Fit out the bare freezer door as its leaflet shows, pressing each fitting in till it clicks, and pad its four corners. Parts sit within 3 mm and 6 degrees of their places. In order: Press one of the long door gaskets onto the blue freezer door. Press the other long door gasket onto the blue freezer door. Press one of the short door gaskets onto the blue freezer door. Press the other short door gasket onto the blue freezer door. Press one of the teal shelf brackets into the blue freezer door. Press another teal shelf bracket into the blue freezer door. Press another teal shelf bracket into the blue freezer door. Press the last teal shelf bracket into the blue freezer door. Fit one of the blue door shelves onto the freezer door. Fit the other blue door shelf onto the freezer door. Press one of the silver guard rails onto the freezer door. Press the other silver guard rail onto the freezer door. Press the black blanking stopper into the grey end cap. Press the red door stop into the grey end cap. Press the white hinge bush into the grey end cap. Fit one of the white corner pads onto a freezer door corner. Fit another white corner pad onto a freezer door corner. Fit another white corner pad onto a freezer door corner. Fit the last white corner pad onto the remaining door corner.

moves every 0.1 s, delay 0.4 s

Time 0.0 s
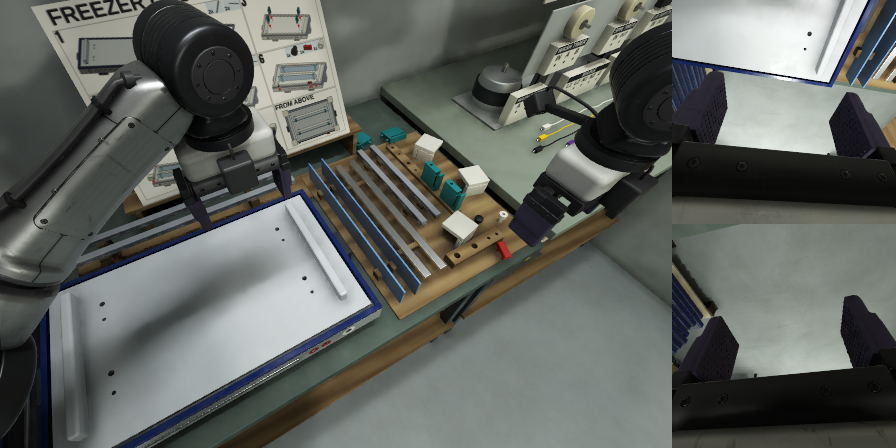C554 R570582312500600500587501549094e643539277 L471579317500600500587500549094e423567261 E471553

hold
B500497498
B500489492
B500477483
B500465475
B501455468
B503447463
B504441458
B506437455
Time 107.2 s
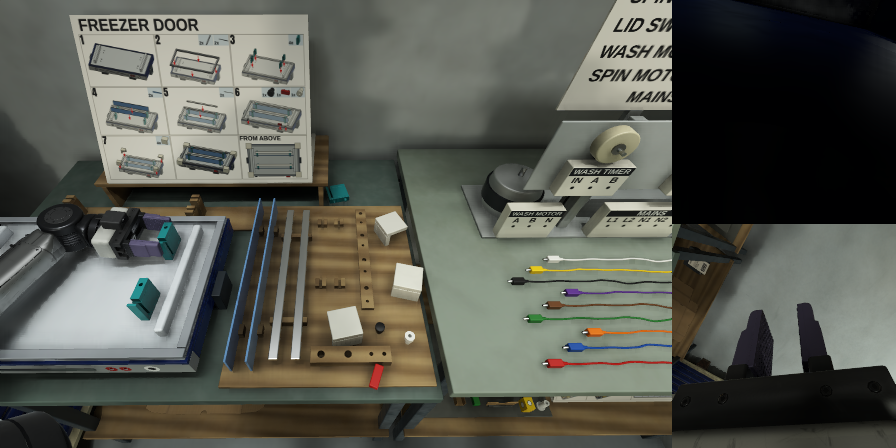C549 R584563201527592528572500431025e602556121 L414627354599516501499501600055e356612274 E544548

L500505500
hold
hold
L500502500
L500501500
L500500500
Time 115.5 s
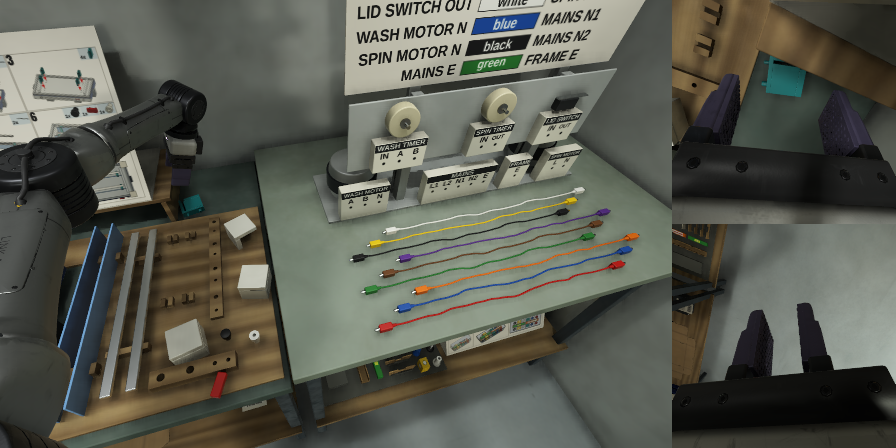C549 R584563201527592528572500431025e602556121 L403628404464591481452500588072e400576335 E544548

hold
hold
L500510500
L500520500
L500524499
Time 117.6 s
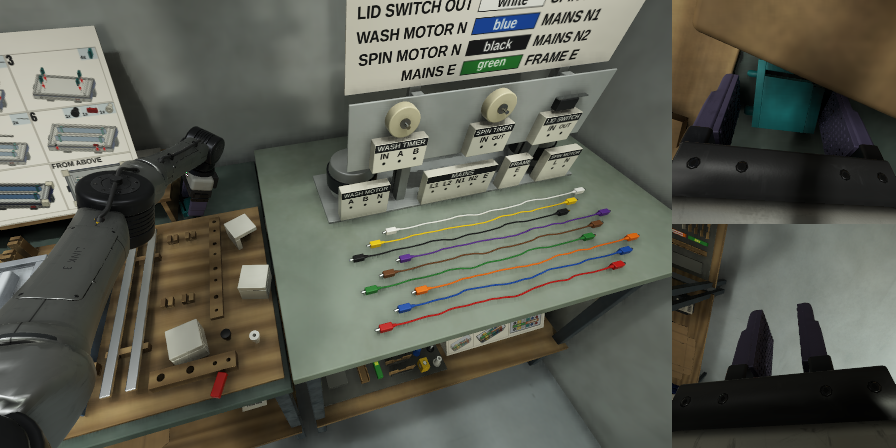C549 R584563201527592528572500431025e602556121 L402655406460589479451499587072e415591338 E544548

L500499500500500500490
L502496501500500500490
L504492502
L506489503
L506487504
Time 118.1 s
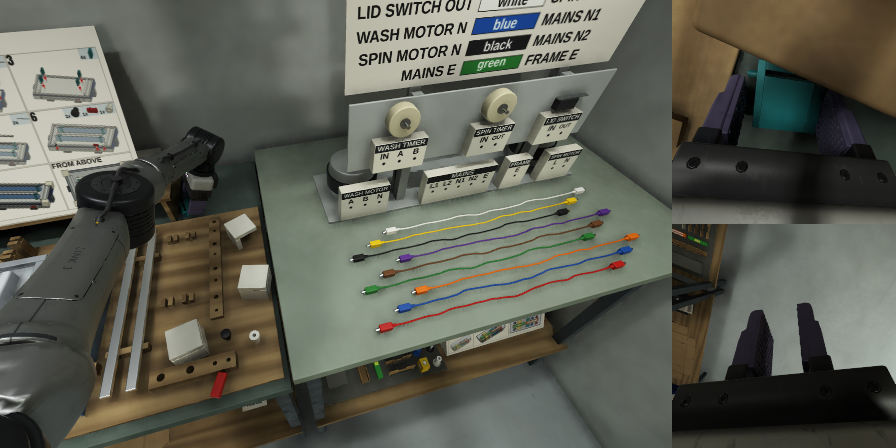C549 R584563201527592528572500431025e602556121 L402655406460589479451499587063e415591338 E544548

L506486504e505491503
L506487503
L504492502
hold
hold
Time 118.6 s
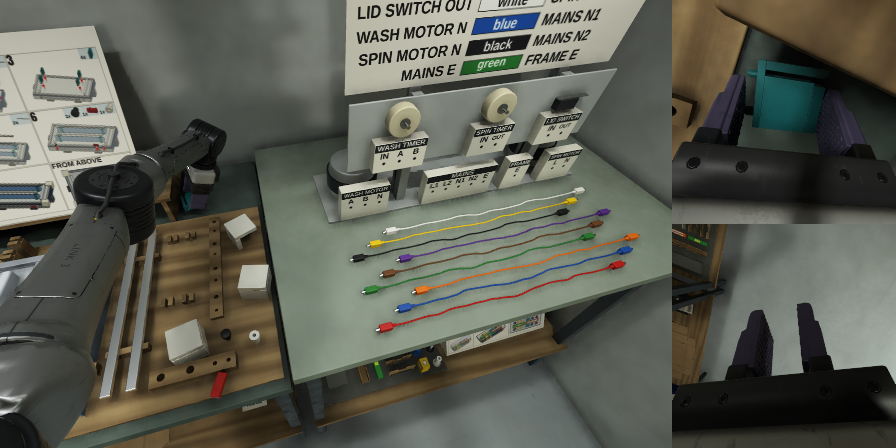C549 R584563201527592528572500431025e602556121 L405650407461589479451499587063e416589339 E544548

hold
hold
L504494500500505499500
L509488498501510497500
L513483497502513496500
L515482496502515495500
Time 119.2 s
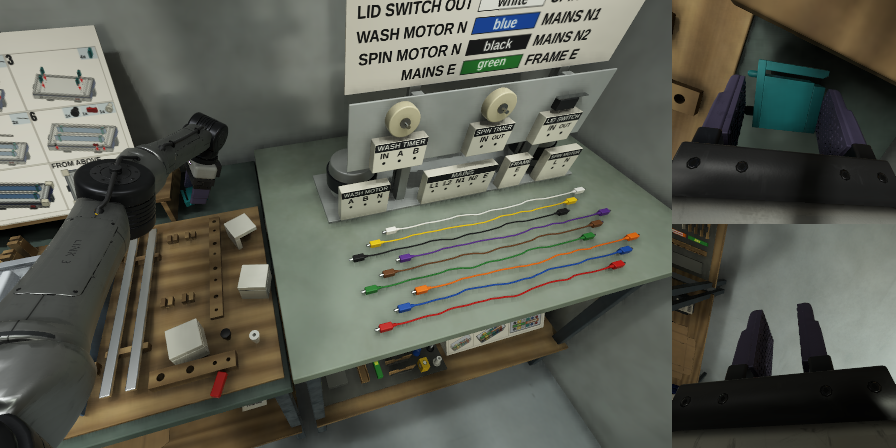C549 R584563201527592528572500431025e602556121 L406647408460589479451499587063e417586340 E544548

L518481494501517494500
L518481492501518494500
L517482489501518494500
L516483487500518494500
L513486485500518494500
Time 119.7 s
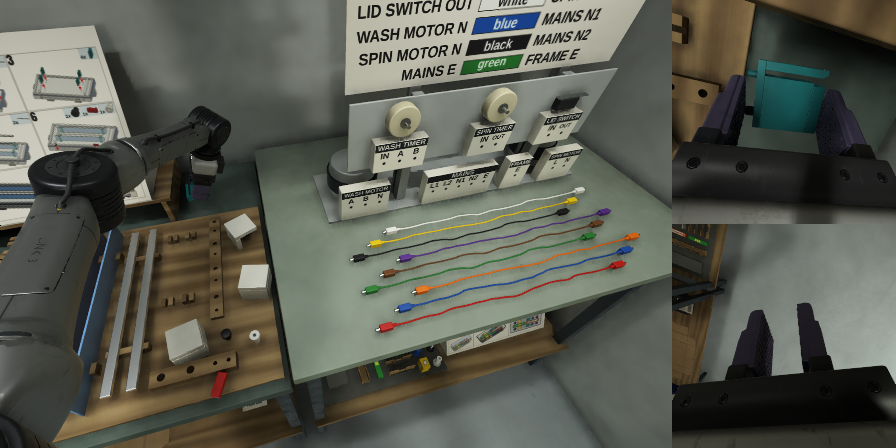C549 R584563201527592528572500431025e602556121 L411641407462592488468499595063e406580337 E544548

L511489485499518494500
L508494490499518494500
L505497495499517494500
L503499497498517495500
L502499496498518495500
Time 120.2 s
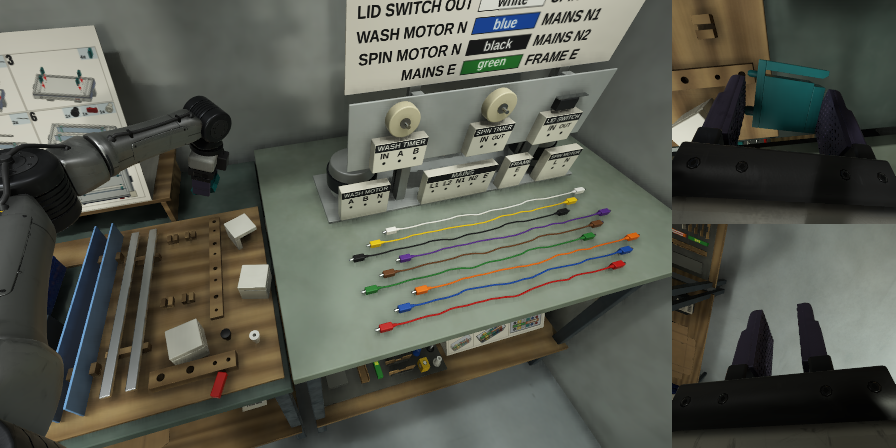C549 R584563201527592528572500431025e602556121 L420632401471596501502499600063e392576331 E544548

L503499496498518494500
L503498496497518494500
L503498496497518495500
L503499495497518495500
L503499495497518495500
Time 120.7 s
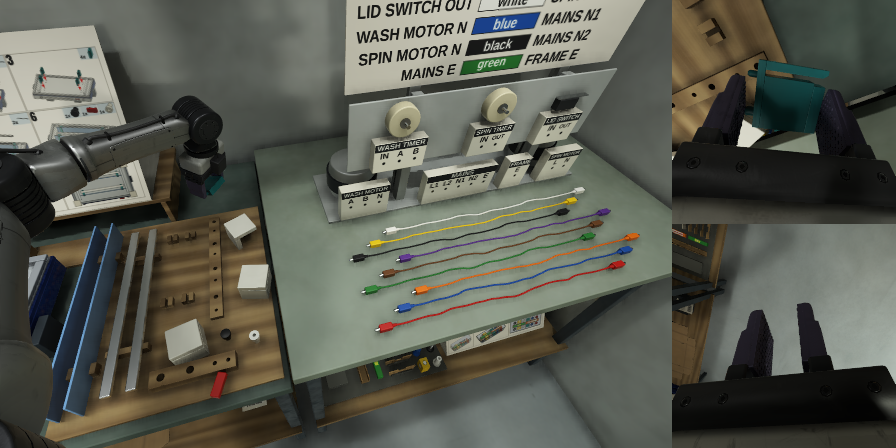C549 R584563201527592528572500431025e602556121 L422630397482598507535500594063e386575327 E544548

L502498495496519495500
L502498495496518496500
L502499494495518496500
L502499494495518497500
L502499494495518497500
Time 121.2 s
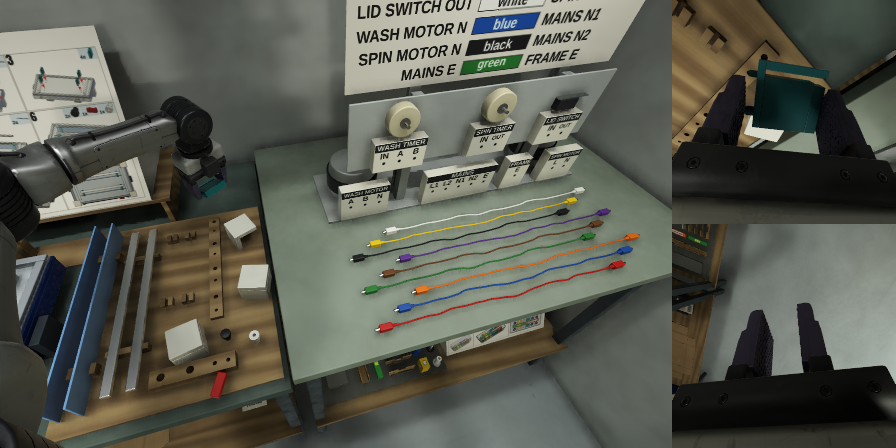C549 R584563201527592528572500431025e602556121 L424629395494600506564500577063e382575325 E544548

L502499494495518497500
L502499494495519497500
L501499493494518498500
L501499493494518498500
L501499493494518499500
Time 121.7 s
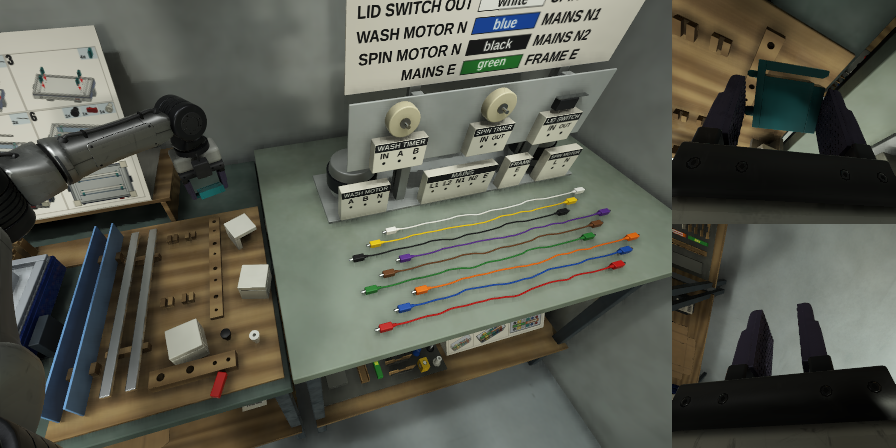C549 R584563201527592528572500431025e602556121 L425628392501600499585500553063e381574324 E544548

L501499493494518499500
Re500500501 L501499493494518499500e504497503
L500499493495518500500
L500499493495519500500
L499500493494519501500
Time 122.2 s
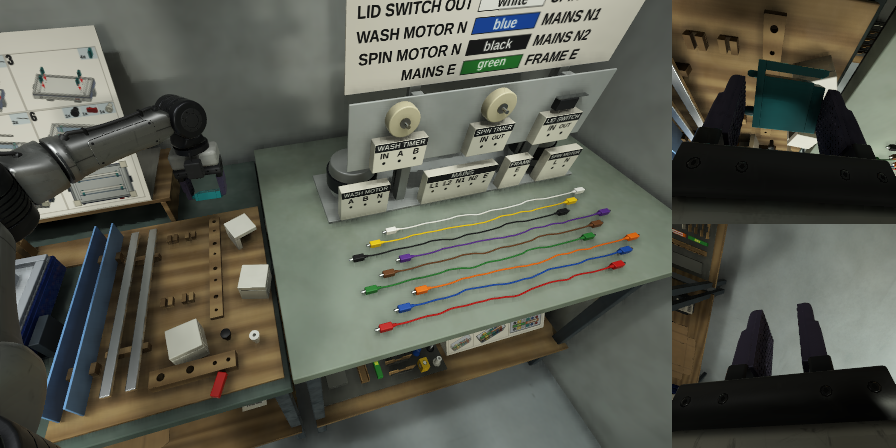C549 R584563201527592528572500431025e602556121 L425628389503599486598500518063e382575325 E544548

L500499493494518501500
L500499493494518502500
L500500492494518502500
L499500492494518502500
L499499492495518503500
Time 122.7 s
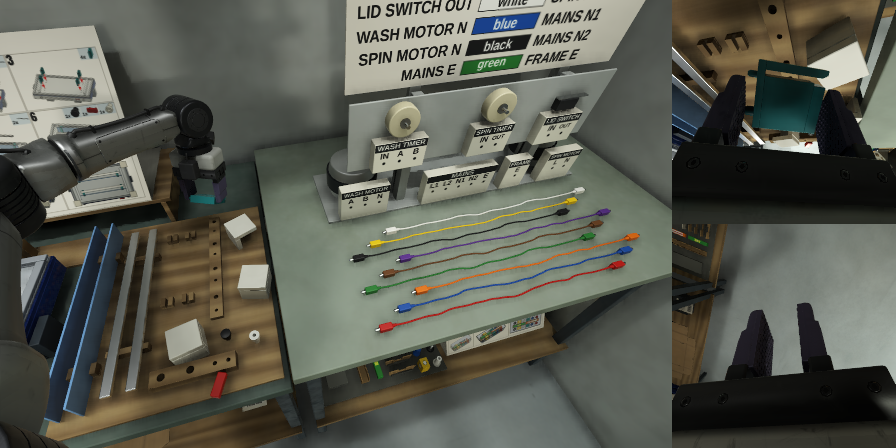C549 R584563201527592528572500431025e602556121 L426628385496597476599499483063e385574327 E544548

L499499493495518503500
L499500493495519503500
L498500493495519503500
L498500493496518504500
L498500494496518505500
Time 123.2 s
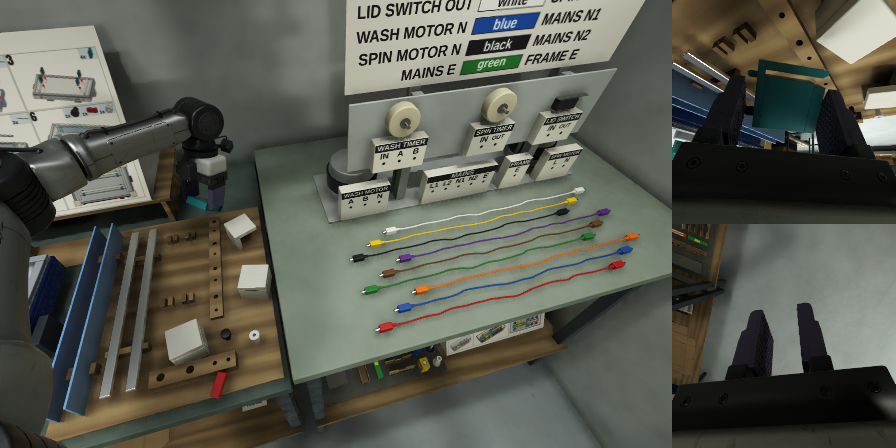C549 R584563201527592528572500431025e602556121 L425627381485594469589499455063e387575328 E544548

L499500494496518505500
L499500495496518505500
L498500495497519505500
L497500495497518505500e499497500
L497500496497518505500
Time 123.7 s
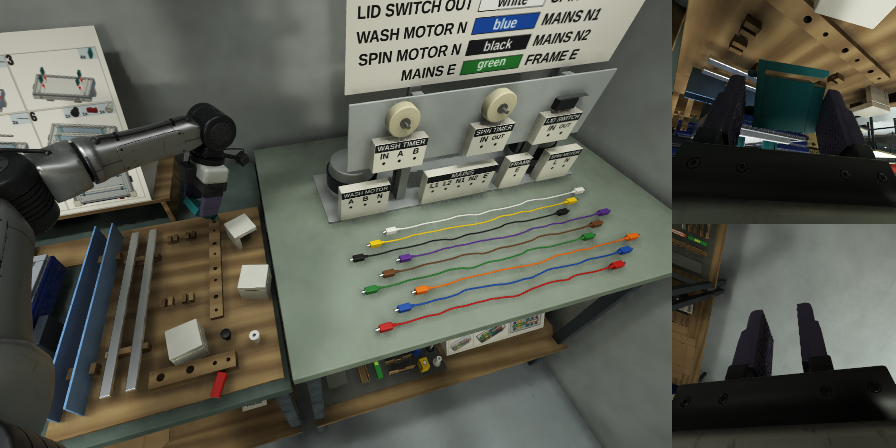C549 R584563201527592528572500431025e602556121 L425627378468590470568500427063e388575329 E544548

L499499496498518505500
L499500496499518506500
L498500496499518506500
L498500496499518506500
L498500497499519505500
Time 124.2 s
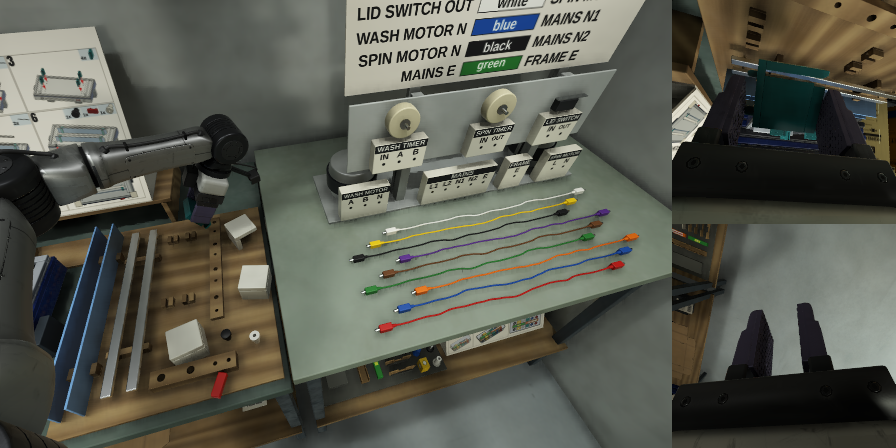C549 R584564201527592528572500431025e602556121 L424628375451584478540499408063e388575329 E544548

L499500497500519505500
L499500497500518506500
L499500497501518506500
L499500498501518506500
L499500498501518506500
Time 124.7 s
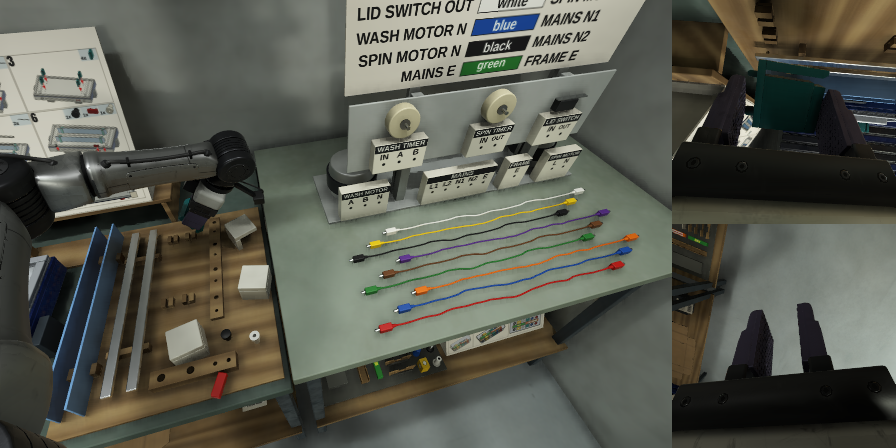C549 R584564201527592528572500431025e602556121 L423628373437578498502499400063e386575328 E544548

L499501498502518505500
L499501498503518505500
L500500498503519505500
L500500498503518505500
L499501497503518505500
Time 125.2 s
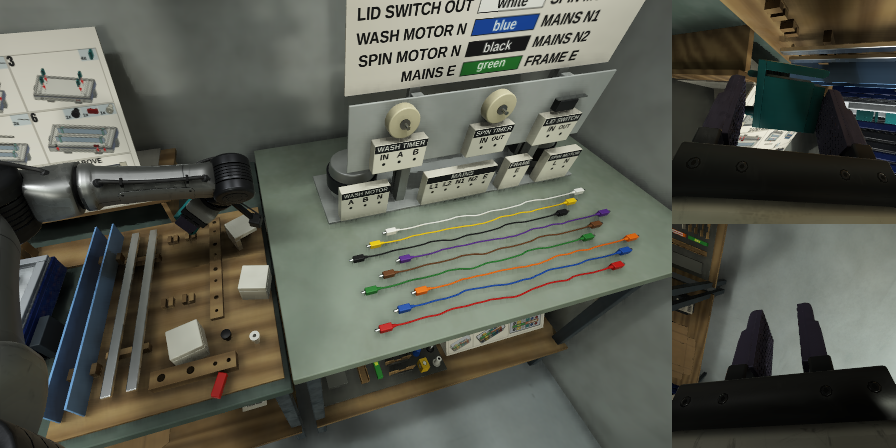C549 R584564201527592528572500431025e602556121 L423628371432570522469499405063e383576325 E544548

L497504492503518504500
L494507486504518504500e482501483
L492511484504518504500e481502481
L490513486504518504500e480501479
L487515490505518503500e480498477
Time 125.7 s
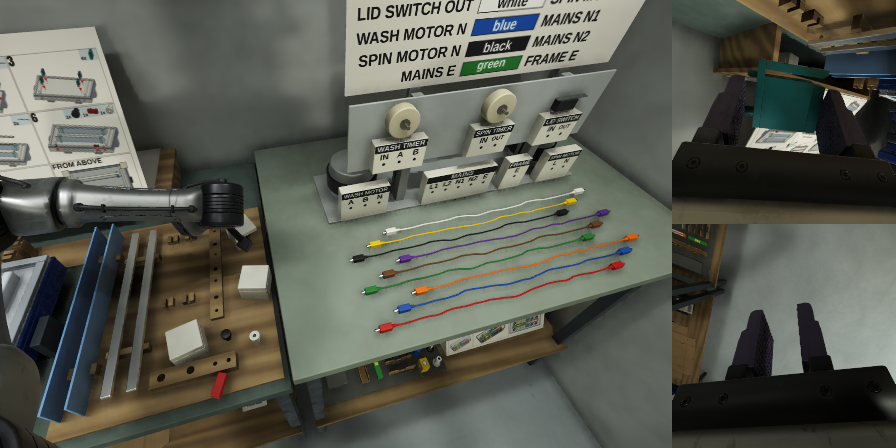C549 R584564201527592528572500431025e602556121 L423628370438562548439500421063e377576321 E544548

Re501500500 L486517493505518503500e480497477
L487516494505517502500
L489514495505517502500
L492512496504515502500
L494510497503511501500
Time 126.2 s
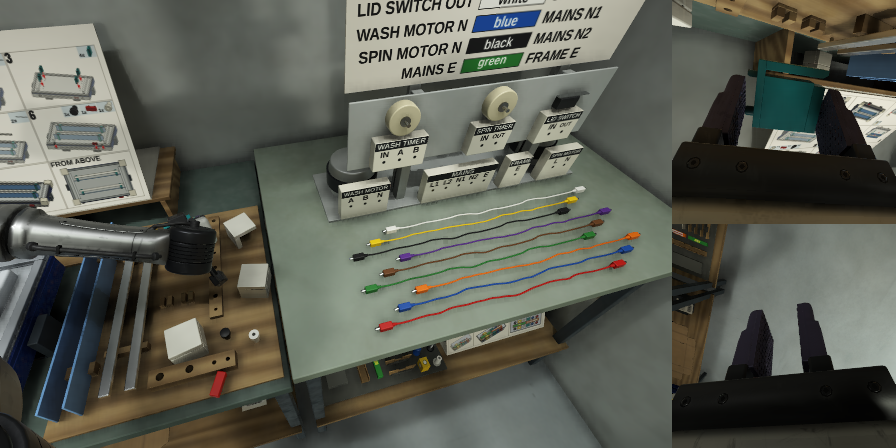C549 R584562201527592528572500431025e602556122 L418633363454553571416500446063e367574311 E544548

L494513497502506500500
L494516497
L496512498
hold
hold
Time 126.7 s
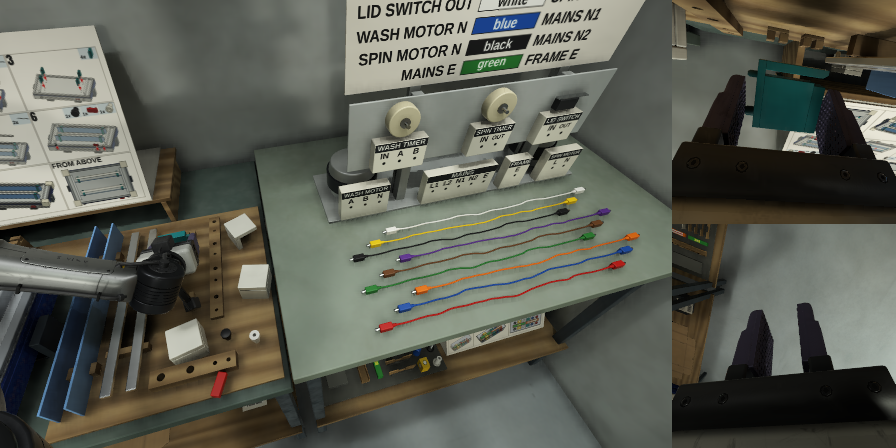C549 R584563201527592528572500431025e602557122 L413641360475546585404500472063e360573302 E544548

hold
L501502501
L501505501
L501506501
L501505501
L500505501
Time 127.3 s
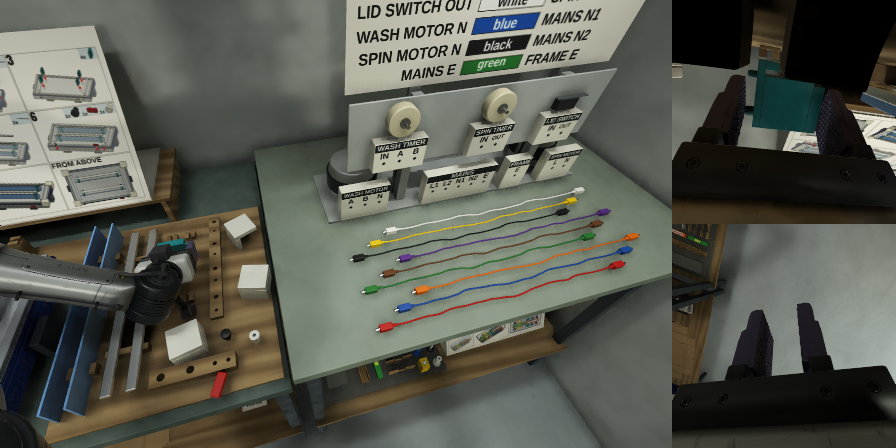C549 R584563201527592528572500431025e602557122 L411646359476545586404500473063e360573303 E544548

L500505500499500500514
L500503500499500500511
L500501500500500500500
hold
hold
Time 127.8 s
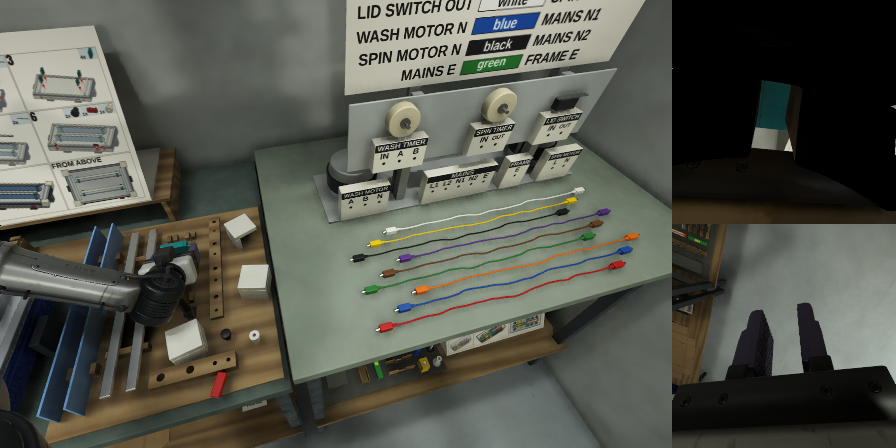C549 R584563201527592528572500431025e602557122 L412648360476545586404500473063e362574305 E544548

hold
hold
hold
L500490500
L500480500
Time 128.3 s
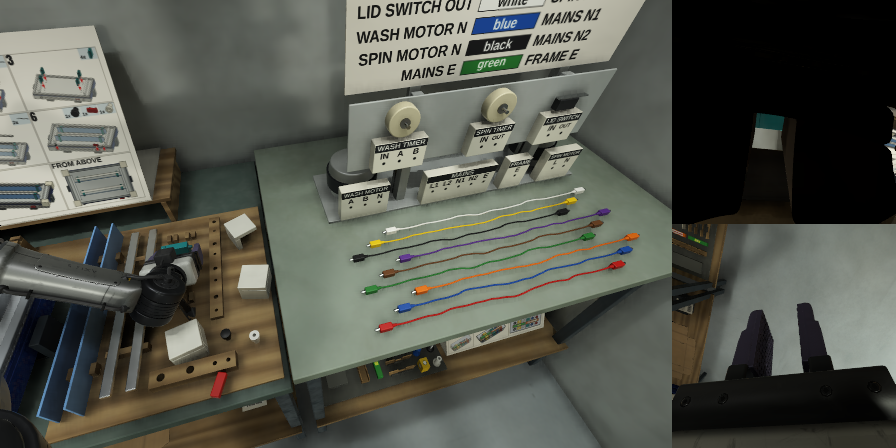C549 R584563201527592528572500431025e602557122 L412649360476545586404500473074e362574306 E544548

L500475500
L499476500e489497483
L499482502500503500500
L499488502500506500500
L500492502500511500500
L501495502500514500460
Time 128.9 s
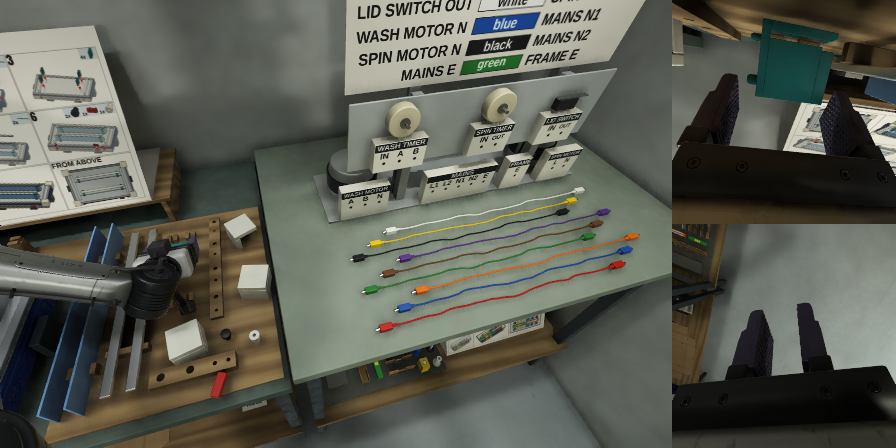C549 R584563201527592528572500431025e602557122 L412641360476545586404500473074e359572301 E544548

L501497501501517500460
L501498501501519500460e490493478
L501497501500519500460
L501497501500519500461
L501497501500519500500
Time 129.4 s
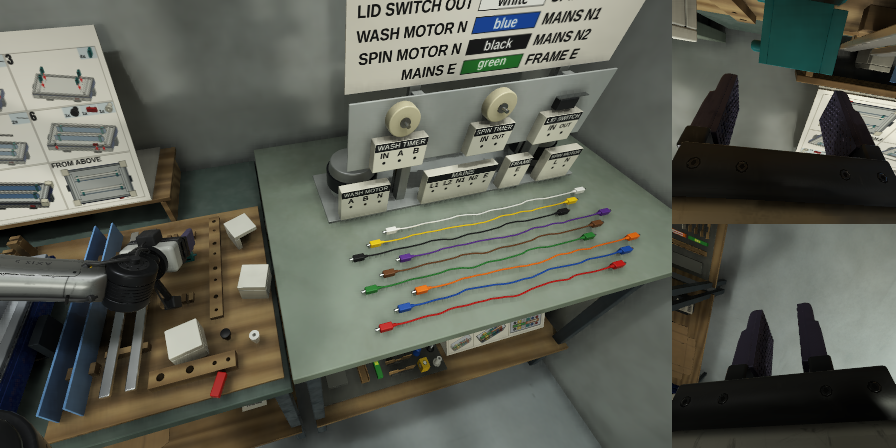C549 R584563201527592528572500431025e602556122 L412635361491546589400500491074e354569292 E544548

L501497501500519500500
L501498501500519499500
L501498501500519499500
L500498501500519500500
L500498500500519500500
